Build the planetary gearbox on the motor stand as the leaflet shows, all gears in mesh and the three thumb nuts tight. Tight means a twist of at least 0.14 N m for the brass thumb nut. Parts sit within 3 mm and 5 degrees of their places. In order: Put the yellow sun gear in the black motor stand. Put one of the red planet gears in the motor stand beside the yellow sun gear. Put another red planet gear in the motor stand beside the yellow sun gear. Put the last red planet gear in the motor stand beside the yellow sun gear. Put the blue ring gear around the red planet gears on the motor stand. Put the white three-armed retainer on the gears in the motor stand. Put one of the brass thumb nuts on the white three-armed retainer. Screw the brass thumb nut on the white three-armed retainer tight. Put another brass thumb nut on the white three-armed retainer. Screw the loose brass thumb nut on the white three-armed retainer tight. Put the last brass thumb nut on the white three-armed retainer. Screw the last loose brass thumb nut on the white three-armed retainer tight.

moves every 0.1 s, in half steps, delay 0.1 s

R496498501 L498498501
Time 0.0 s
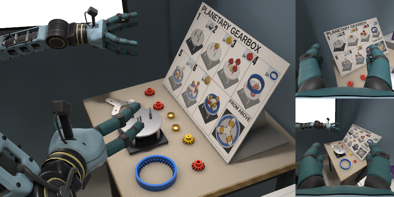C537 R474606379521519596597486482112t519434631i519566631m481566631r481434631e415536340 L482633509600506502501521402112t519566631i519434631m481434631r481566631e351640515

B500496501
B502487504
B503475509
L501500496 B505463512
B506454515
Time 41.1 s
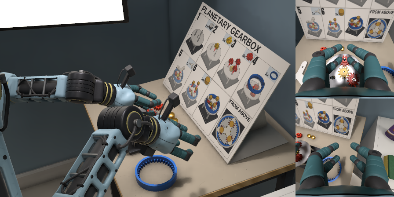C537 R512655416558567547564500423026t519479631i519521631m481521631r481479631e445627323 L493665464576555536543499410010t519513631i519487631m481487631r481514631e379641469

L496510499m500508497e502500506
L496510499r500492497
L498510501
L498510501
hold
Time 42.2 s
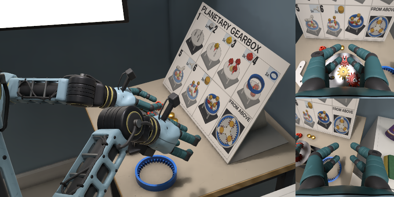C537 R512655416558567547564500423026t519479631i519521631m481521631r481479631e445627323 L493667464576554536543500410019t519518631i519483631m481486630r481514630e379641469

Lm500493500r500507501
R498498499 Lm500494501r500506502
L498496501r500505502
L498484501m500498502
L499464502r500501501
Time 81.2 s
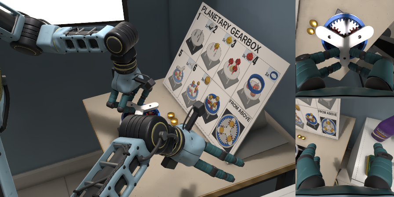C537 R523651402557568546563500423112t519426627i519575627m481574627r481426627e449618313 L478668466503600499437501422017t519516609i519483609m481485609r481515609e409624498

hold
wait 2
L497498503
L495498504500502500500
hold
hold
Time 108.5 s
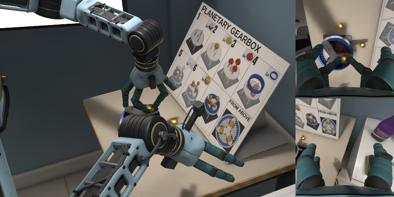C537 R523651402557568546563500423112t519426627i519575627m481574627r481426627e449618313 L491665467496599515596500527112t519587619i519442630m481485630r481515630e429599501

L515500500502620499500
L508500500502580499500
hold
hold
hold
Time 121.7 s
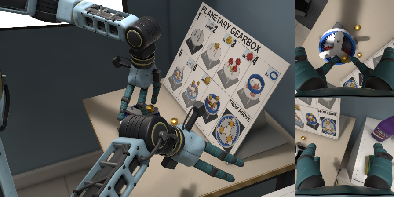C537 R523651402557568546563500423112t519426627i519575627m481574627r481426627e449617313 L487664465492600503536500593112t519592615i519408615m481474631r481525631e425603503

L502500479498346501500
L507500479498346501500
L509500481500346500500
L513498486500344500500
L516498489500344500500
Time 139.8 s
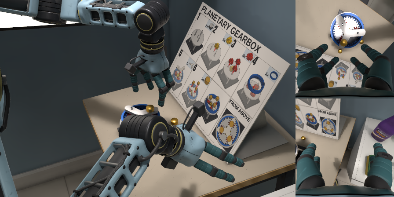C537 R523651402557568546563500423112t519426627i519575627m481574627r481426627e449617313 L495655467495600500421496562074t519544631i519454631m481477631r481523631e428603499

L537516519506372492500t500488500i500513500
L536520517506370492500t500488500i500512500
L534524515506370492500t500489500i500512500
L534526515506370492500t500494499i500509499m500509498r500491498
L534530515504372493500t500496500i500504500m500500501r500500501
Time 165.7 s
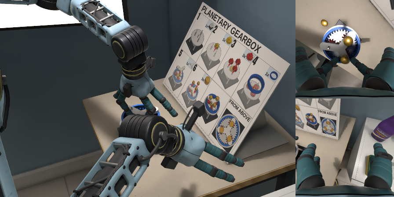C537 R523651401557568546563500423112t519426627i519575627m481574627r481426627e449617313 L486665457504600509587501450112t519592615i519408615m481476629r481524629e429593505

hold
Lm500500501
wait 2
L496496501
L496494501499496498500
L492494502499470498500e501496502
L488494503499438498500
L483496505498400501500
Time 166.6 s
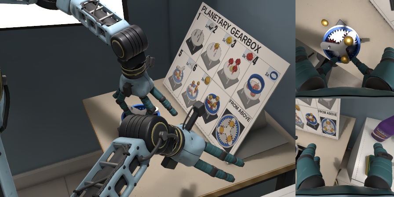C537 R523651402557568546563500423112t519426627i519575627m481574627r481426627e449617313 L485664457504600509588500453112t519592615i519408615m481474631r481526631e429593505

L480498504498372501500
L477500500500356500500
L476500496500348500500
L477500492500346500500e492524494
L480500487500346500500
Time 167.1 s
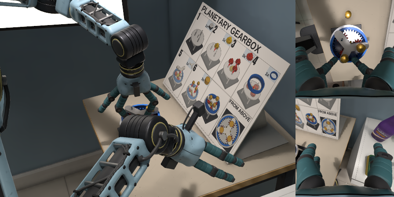C537 R523651402557568546563500423112t519426627i519575627m481574627r481426627e449617313 L482664457497600508594500533112t519592615i519408615m481474631r481526631e428597505

L483498484500346500500
L486500481500348500500
L492500479500348500500
L496500478498348501500
L500500479498346501500e489530491
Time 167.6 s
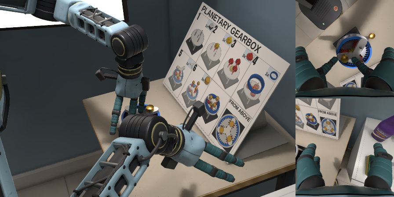C537 R523651402557568546563500423112t519426627i519575627m481574627r481426627e449617313 L479664454491600502517500599112t519592615i519408615m481474631r481526631e426602503

L505500480498346501500e489528491
L509500481500346500500
L512500484500346500500
L516500489499346498500
L519498493499346498500
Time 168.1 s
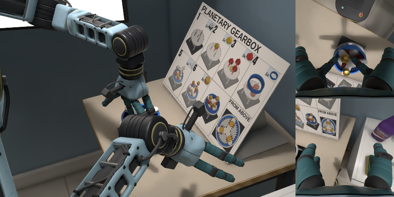C537 R523651402557568546563500423112t519426627i519575627m481574627r481426627e449618313 L481664450494600493422500563112t519592615i519408615m481474631r481526631e424608501

L520498498499348498500
L519498501499348498500
L519500507499346498500e488526480
L518500512499346498500e488526480
L515500516499346498500e490524478
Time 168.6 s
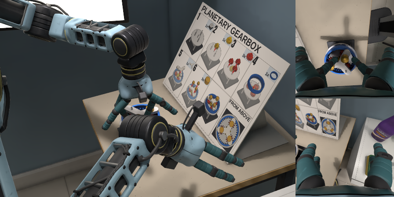C537 R523651401557568546563500423112t519426627i519575627m481574627r481426627e449618313 L485664450504600492407500462112t519592615i519408615m481474631r481526631e421615497

L511500518499346498500e488528474
L505498519500346500500
L502498522502348499500
L498498523502348499500
L494498523502350499500
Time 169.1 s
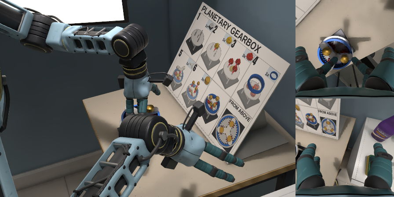C537 R523651402557568546563500423112t519426627i519575627m481574627r481426627e449617313 L488664453509600499488500401112t519592615i519408615m481474631r481526631e418620492

L489500520502362499500e488524466
L488502516502384499500e490520472
L490502509502422499500
hold
hold
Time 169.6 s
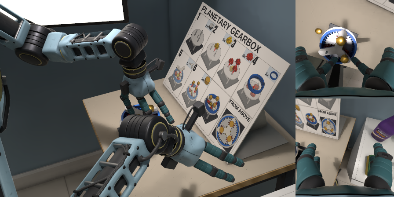C537 R523651401557568546563500423112t519426627i519575627m481574627r481426627e449618313 L487664456506600506569500428112t519592615i519408615m481474631r481526631e416625486

hold
hold
hold
Lm500506502r500494502
Lm500515496r500486496
Lr500486496
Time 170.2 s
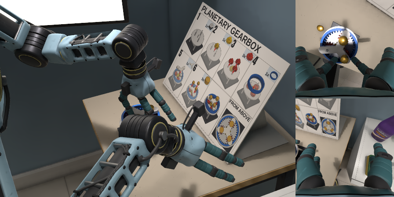C537 R523651402557568546563500423112t519426627i519575627m481574627r481426627e449618313 L486665457506600507574501433112t519592615i519408615m481475631r481525631e416625485

Lm500514496r500486496
Lm500514495r500486495
Lm500514495
Lr500487494
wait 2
L499498496500530500500m500514494
L502498493499564498500
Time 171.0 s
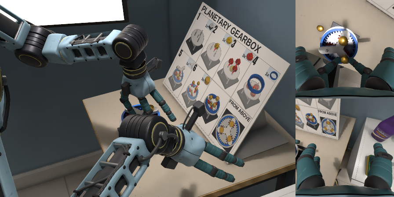C537 R523651402557568546563500423112t519426627i519575627m481574627r481426627e449618313 L486665457506600508574501433112t519592615i519408615m481483630r481516629e416625485

L505498488499602498500
L503500482498628501500e513474538
L500498479500644500500e515468539
L496500478500650500500
L492498479498652501500
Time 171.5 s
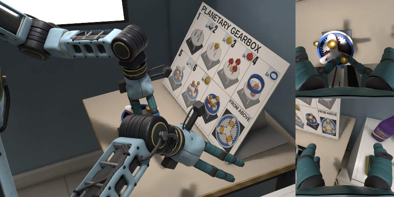C537 R523651402557568546563500423112t519426627i519575627m481574627r481426627e449618313 L488665454509600503518501402112t519592615i519408615m481483630r481516629e417622490

L488498480498654501500
L484498482498654501500
L481498485500654500500
L478500490500652500500
L477500494501652502500e517466524
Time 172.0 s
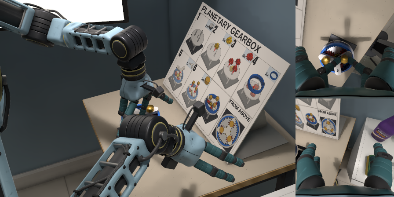C537 R523651402557568546563500423112t519426627i519575627m481574627r481426627e449617313 L486665450507600494423501436112t519592615i519408615m481483630r481515629e420616496

L475498499501652502500e517464522
L476498503501654502500e518464520
L476498509499654502500
L477498513499654502500
L480498516501654502500
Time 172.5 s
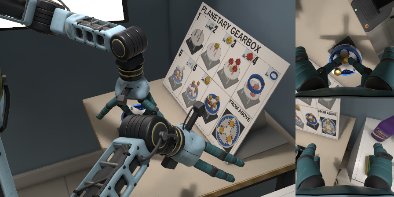C537 R523651402557568546563500423112t519426627i519575627m481574627r481426627e449617313 L482665450498600492407501536112t519592615i519408615m481484629r481516629e422610501

L485498519500654500500
L490498522500654500500
L492498523501652502500
L498498523502652501500
L502498522502654499500e517464508
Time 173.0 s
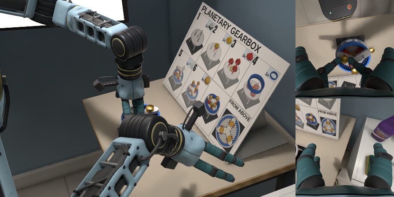C537 R523651402557568546563500423112t519426627i519575627m481574627r481426627e449618313 L479665453492600498486501599112t519592615i519408615m481484629r481515629e425604503

L506498521500654500500e515464508
L510498520500654500500e516464506
L515498516500654500500
L518498512502654499500
L519498507502654499500
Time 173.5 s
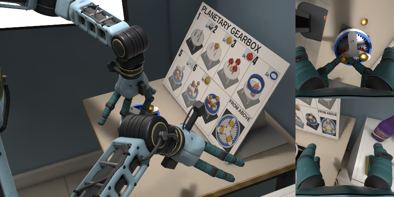C537 R523651402557568546563500423112t519426627i519575627m481574627r481426627e449618313 L481665457494600507580501560112t519592615i519408615m481484629r481515629e428598505

L520498503502650499500
L518500499500636500500
L516500498500616500500
L510500497499578498500
L504498499499542498500
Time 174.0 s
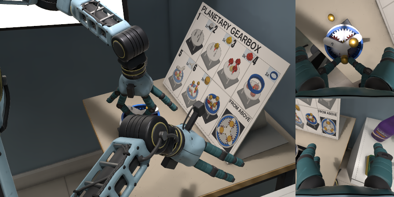C537 R523651402557568546563500423112t519426627i519575627m481574627r481426627e449618313 L485665457502600509594501467112t519592615i519408615m481484629r481515629e429593505

hold
hold
hold
hold
Lm500492500r500508500
Lm500493499r500506499
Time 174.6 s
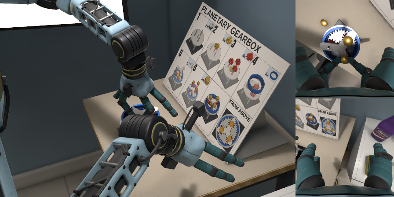C537 R523651401557568546563500423112t519426627i519575627m481574627r481426627e449618313 L486665457505600508586500450112t519592615i519408615m481484629r481515629e429593505

Lr500506498
Lm500492500r500509500
Lm500496502r500506502
Lr500503503
Lm500500502
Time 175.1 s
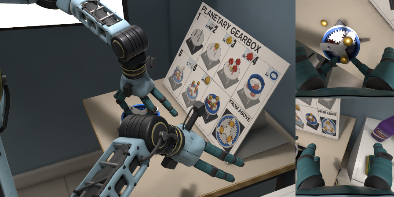C537 R523651401557568546563500423112t519426627i519575627m481574627r481426627e449618313 L486665457505600508587500450112t519592615i519408615m481474630r481526629e429593505

hold
Lr500500501
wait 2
L492498502500472500500
L488496503500440500500
L483496505500402500500e498508499
L478496504500378500500e496512499
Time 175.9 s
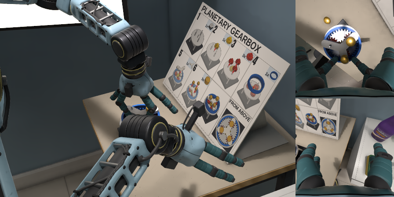C537 R523651401557568546563500423112t519426627i519575627m481574627r481426627e449618313 L485665457503600509594500466112t519592615i519408615m481474631r481526631e429593505

L475498501500362500500e495516497
L476498496500356500500
L479498491500354500500
L480500489500354500500
L483500484500354500500
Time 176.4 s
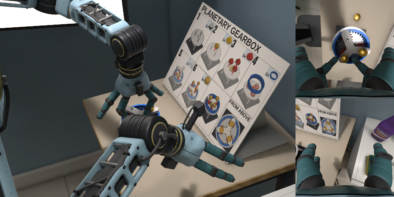C537 R523651402557568546563500423112t519426627i519575627m481574627r481426627e449617313 L481664457495600507582500557112t519592615i519408615m481474631r481526631e428597505

L487500483500354500500
L490500480498354501500
L494500479498354501500e490526493
L496500480500356500500
L501498481500356500500
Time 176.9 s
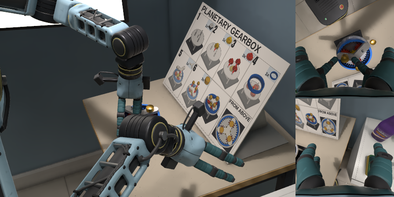C537 R523651401557568546563500423112t519426627i519575627m481574627r481426627e449617313 L479664453491600499496500600112t519592615i519408615m481474631r481526631e426603503

L505498482500354500500
L510498485499356498500
L511502488499370498500
L510506491499390498500
L507504496498426499500
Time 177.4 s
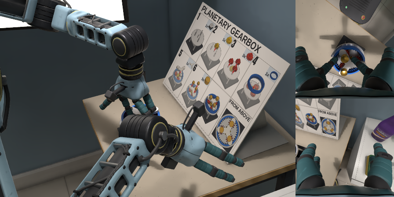C537 R523651401557568546563500423112t519426627i519575627m481574627r481426627e449617313 L481664450496600493415500553112t519592615i519408615m481474631r481526631e423608501

hold
hold
L498500501500496500500
hold
hold
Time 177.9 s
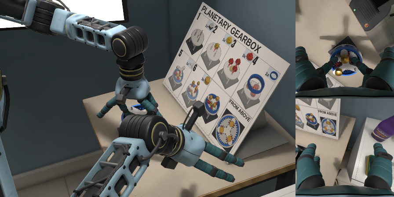C537 R523651402557568546563500423112t519426627i519575627m481574627r481426627e449618313 L482665450498600491405501531112t519592615i519408615m481474631r481526631e422611500

hold
Lm500507502r500494502
Lm500515496r500485496
hold
Lm500514495r500486495
Lm500514495r500486495
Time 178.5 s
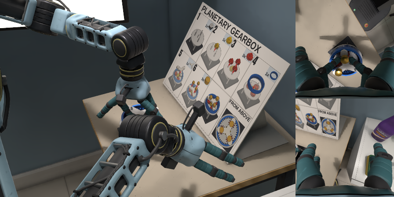C537 R523651402557568546563500423112t519426627i519575627m481574627r481426627e449618313 L482665449498600491405500531112t519592615i519408615m481483630r481517630e422611500

Lm500514495r500486495
hold
hold
hold
L492498502500530500500
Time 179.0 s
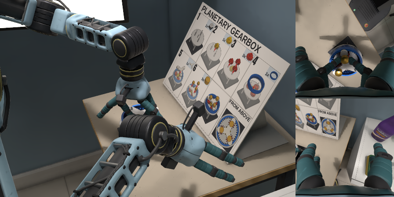C537 R523651402557568546563500423112t519426627i519575627m481574627r481426627e449618313 L482665449498600491405500531112t519592615i519408615m481484630r481516630e422611500

L489498505500564500500e509480510
L484498511500602500500
L483498513500628500500
L485498519500642500500
L487498520502650499500
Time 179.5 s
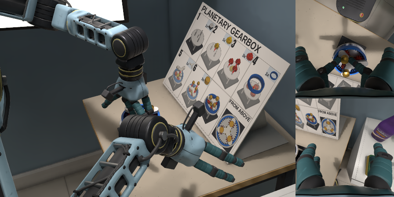C537 R523651401557568546563500423112t519426627i519575627m481574627r481426627e449618313 L480665451494600494435501576112t519592615i519408615m481484630r481516630e424608502

L495498524502652499500
L501500525502652499500
L504498522500644500500
L505498519500632500500
L506498515500614500500m500512495r500489496
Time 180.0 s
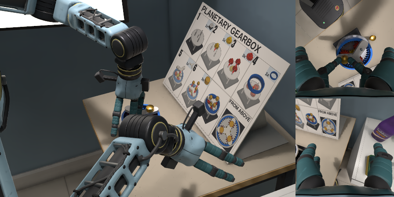C537 R523651402557568546563500423112t519426627i519575627m481574627r481426627e449618313 L479665455492600502531500595112t519592615i519408615m481486629r481515629e426602504

L507498510502596499500e511474503
L506500507502584499500
L508500506502578499500r500488495
L507500504500576500500
L509498504500576500500
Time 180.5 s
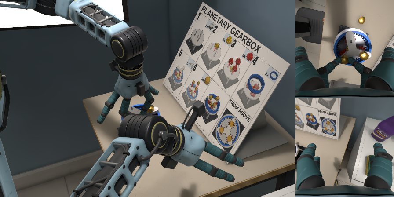C537 R523651402557568546563500423112t519426627i519575627m481574627r481426627e449617313 L481665457495600507582500557112t519592615i519408615m481485630r481516630e427598505

L509500504500576500500
L509500502500576500500
L510500499500576500500
L510500499500576500500
L510500497500576500500
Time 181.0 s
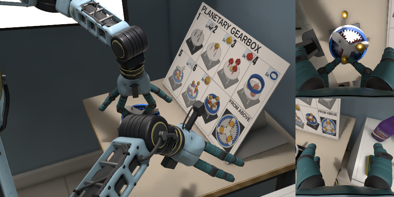C537 R523651402557568546563500423112t519426627i519575627m481574627r481426627e449617313 L483665458499600509600501508112t519592615i519408615m481485630r481516630e428595505

L508498498500576500500
L508498498499568498500
L505498496499558498500
L503498497499538498500
hold
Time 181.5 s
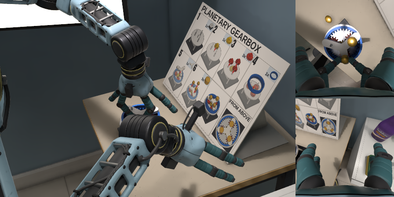C537 R523651402557568546563500423112t519426627i519575627m481574627r481426627e449617313 L485665457503600509592500462112t519592615i519408615m481484630r481517630e429593505

L501500502500508500500
hold
hold
hold
Lm500492500r500508500
Lm500493499r500507499
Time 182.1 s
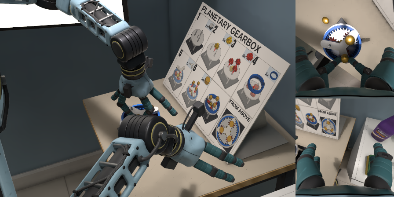C537 R523651401557568546563500423112t519426627i519575627m481574627r481426627e449617313 L485665457504600508590500456112t519592615i519408615m481484630r481516630e429593505

Lm500494498
Lm500492499r500508500
Lm500495501r500504501
Lm500497502r500502502
L496498501m500499502
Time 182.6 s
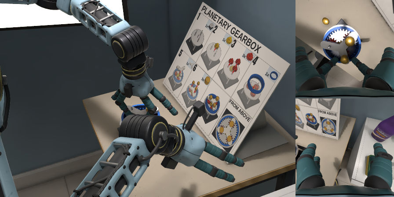C537 R523651402557568546563500423112t519426627i519575627m481574627r481426627e449617313 L485665457504600508590500456112t519592615i519408615m481474629r481526630e429593505

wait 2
L498494501
L498486501
L498480501
L498474501
L498468501
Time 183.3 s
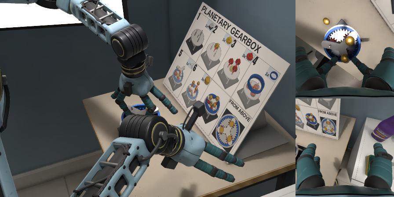C537 R523651402557568546563500423112t519426627i519575627m481574627r481426627e449617313 L485664457504600508590500456112t519592615i519408615m481474631r481525631e429592505

L498466501
L496474501
hold
hold
hold
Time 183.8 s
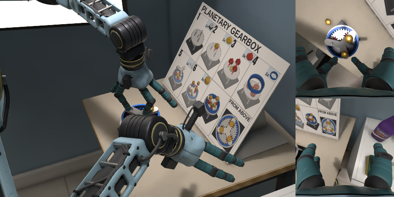C537 R523651401557568546563500423112t519426627i519575627m481574627r481426627e449617313 L485659457504600508590500456112t519592615i519408615m481474631r481525631e429590506

L498498501
hold
B496498501
B487492504
B477487506
B474485507
